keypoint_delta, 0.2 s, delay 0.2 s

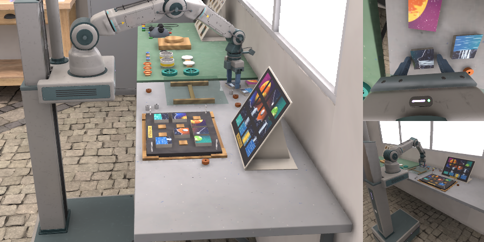R 242 803 2196, 0 100 0, 38 0 -93, 70. Base. Camera 822, 0 41 91, 100 0 0

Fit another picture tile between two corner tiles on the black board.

R500504500498500504502500496 B500500500
